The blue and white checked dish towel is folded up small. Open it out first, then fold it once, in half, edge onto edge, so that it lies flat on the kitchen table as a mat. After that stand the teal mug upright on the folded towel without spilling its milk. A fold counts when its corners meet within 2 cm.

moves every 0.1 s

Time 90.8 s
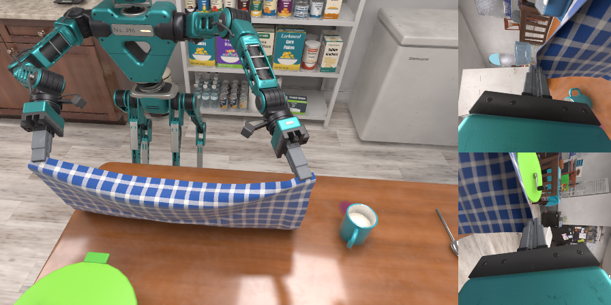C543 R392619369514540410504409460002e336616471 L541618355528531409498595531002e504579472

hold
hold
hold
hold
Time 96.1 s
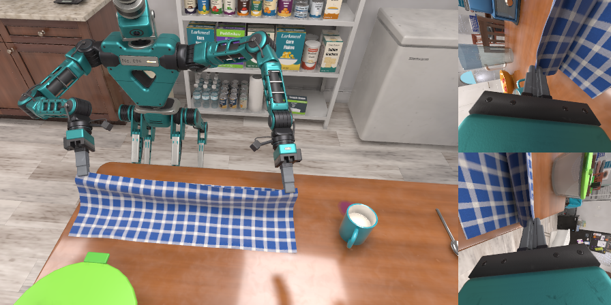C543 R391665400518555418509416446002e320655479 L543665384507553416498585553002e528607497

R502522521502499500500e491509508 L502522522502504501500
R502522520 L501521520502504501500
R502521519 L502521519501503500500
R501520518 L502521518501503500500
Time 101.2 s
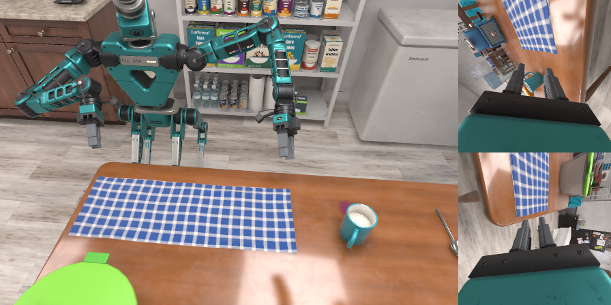C543 R388665432519554418510416447020e310660488 L546662416502558419560565547041e538607531

L505495492505524462507e503509495
L506495492504524461500e503509494
L507496492504524461506e502507494
L507498492504524461500e501505493
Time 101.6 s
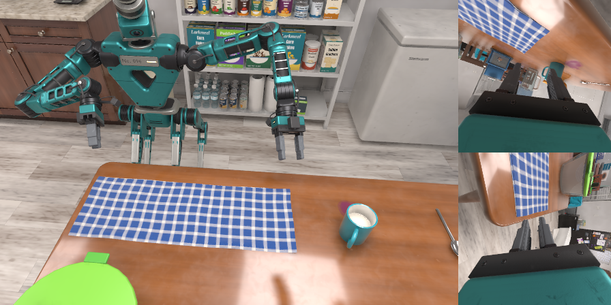C543 R388665432519554418510416447020e310661488 L549661413508561421597513520054e539611528

L508498492504524462505e501505493
L508499492503521465500e500502493
L507500493503518470500
L505499495502513476500
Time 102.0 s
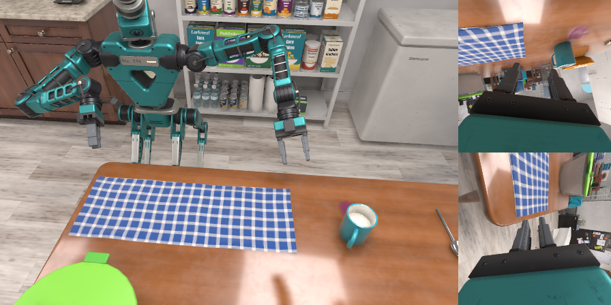C543 R388665432519554418510416447020e310660488 L552660410514560421593464489059e540612525

L505500496502510481507
L506500494503512477500
L508501493504516470506
L509501491505518464500e494490488
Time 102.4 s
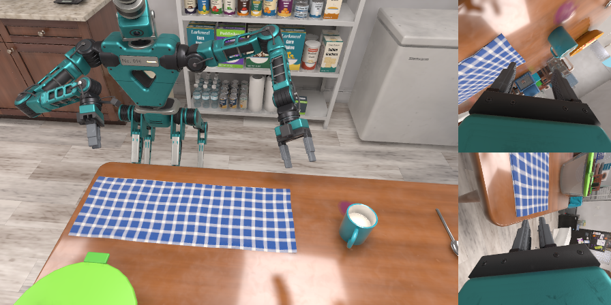C543 R388665432519554418510416447020e310661488 L555660407521557420566432469072e539611522

L511501489506519460505
L511503488507519457500
L512503488508517456505
L513504488509515455500
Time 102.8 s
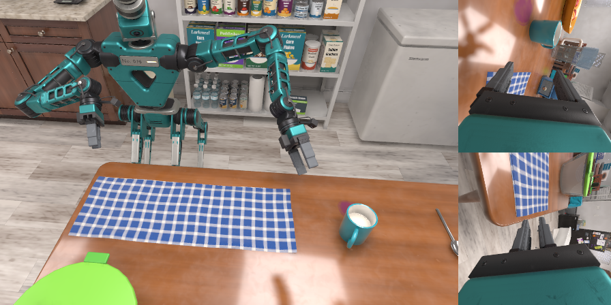C543 R388665432519554418510416447020e310661488 L560662402534548419500414449082e537609516

L513505487509514455505
L514506486510512455500
L514506485511510454504
L513506485513509453500
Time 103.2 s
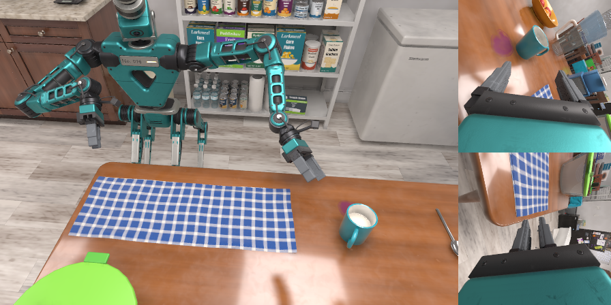C543 R388665432519554418510416447020e310661488 L567665395548533419438447442091e535613507

L513506485513507454503
L511505487512505461500
L508505490510503469500
L504502495506501482500
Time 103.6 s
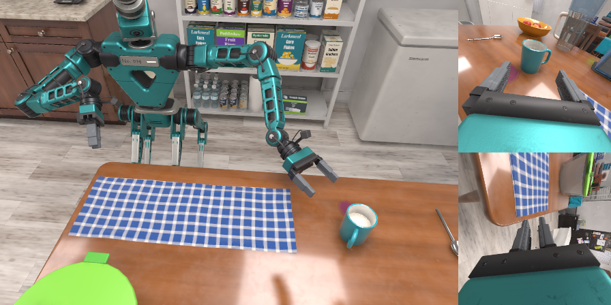C543 R388665432519554418510416447020e310661488 L571667390557518420419498442094e529614494

L501501498
L500499500500500500500
L500500500
hold
L502499501
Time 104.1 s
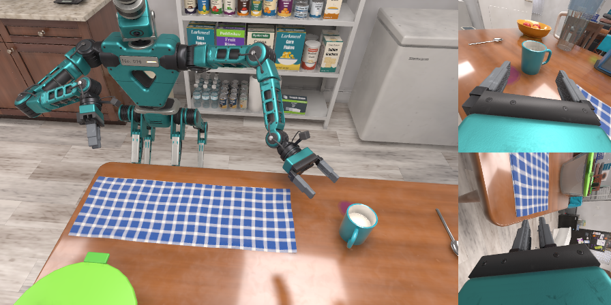C543 R388665432519554418509416447020e310661488 L571667390557517420419500442094e528614492

L506496503499499499500
L512491507499498498500
L517487510499497498500e508499513
L522484514499496498500e511501516
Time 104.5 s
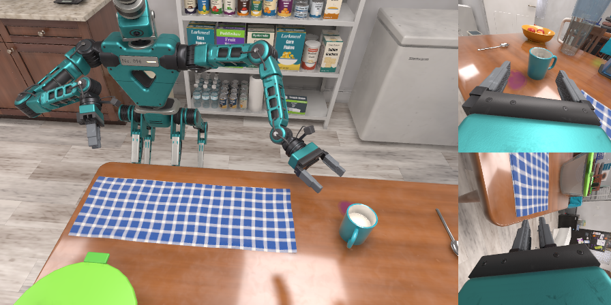C543 R388665432519554418509416447020e310661488 L577662393561515422421501439094e530614496

L526483518499495497500e511500518
L529482521499494497500e512502522
L531483524499494497500e513505523
L532487527499493498500e513508525
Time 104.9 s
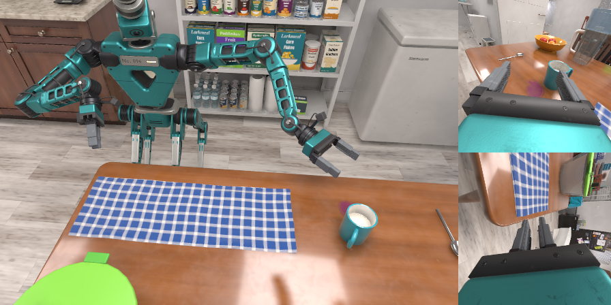C543 R388665432519554418510416447020e310661489 L590655403568511427427503432094e535615505

L530491527499493498500e513513525
L528496527500493499500e512516525
L525502526500494500500e511520524
L519508522500495501500e510526521
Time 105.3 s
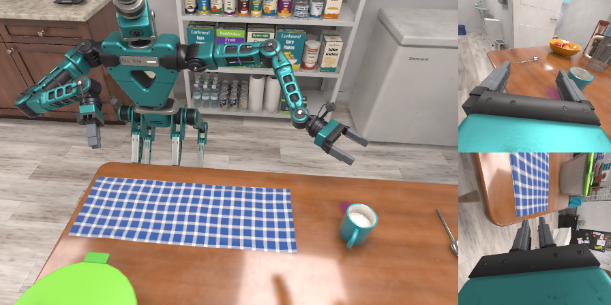C543 R388665432519554418509416447020e310661488 L602654415574510434433503425094e540622516

L513513517501496502500e508529517
L506517511502498503500e505532515
L499519503501500503500
L492520495501501503500e500533502
